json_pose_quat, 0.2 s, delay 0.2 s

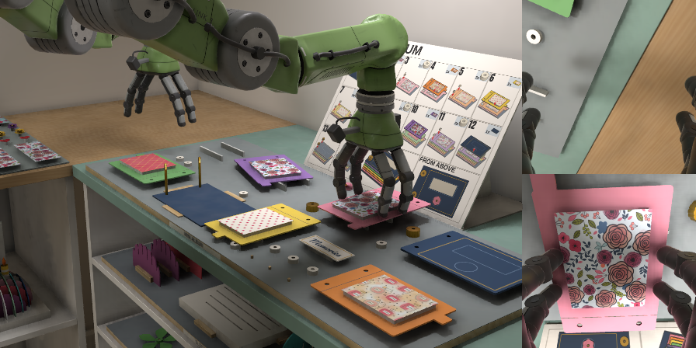R 588 -121 853, 1 0 -100, 1 100 0, 81, tips 18 -47 148, 18 50 148, -18 50 148, -18 -54 147. L 501 446 889, 0 0 -100, -38 92 0, 126, tips 18 74 147, 18 -74 147, -18 -74 147, -18 74 147. Base. Camera -225 -936 1277, 55 77 -32, 81 -58 1
{"right": {"position": [0.588, -0.121, 0.853], "rotation": [0.006, 0.007, 1.000, -0.001], "gripper": 0.081, "thumb": [0.018, -0.047, 0.148], "index": [0.018, 0.050, 0.148], "middle": [-0.018, 0.050, 0.148], "ring": [-0.018, -0.054, 0.147]}, "left": {"position": [0.501, 0.446, 0.889], "rotation": [0.001, 0.194, -0.981, 0.000], "gripper": 0.126, "thumb": [0.018, 0.074, 0.147], "index": [0.018, -0.074, 0.147], "middle": [-0.018, -0.074, 0.147], "ring": [-0.018, 0.074, 0.147]}, "base": [0.000, 0.000, 0.000]}

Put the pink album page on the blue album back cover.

{"right": {"position": [0.575, -0.109, 0.871], "rotation": [0.002, 0.007, 1.000, -0.005], "gripper": 0.065, "thumb": [0.018, -0.040, 0.148], "index": [0.018, 0.033, 0.148], "middle": [-0.018, 0.033, 0.147], "ring": [-0.018, -0.033, 0.147]}, "left": {"rotation": [0.000, 0.194, -0.981, 0.000]}}
